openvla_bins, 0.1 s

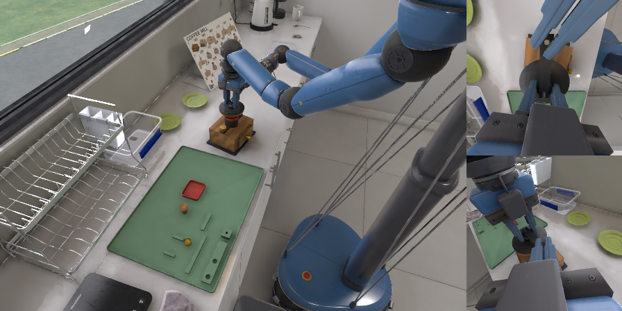R 30 -290 1213, -79 62 -4, -51 -61 60, 7. L -7 -215 1177, 0 69 72, 85 38 -36, 31. Base. Camera 1737, 1 -70 -71

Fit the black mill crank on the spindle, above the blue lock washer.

128 128 128 128 128 128 0 128 128 128 127 128 128 0 128 128 128
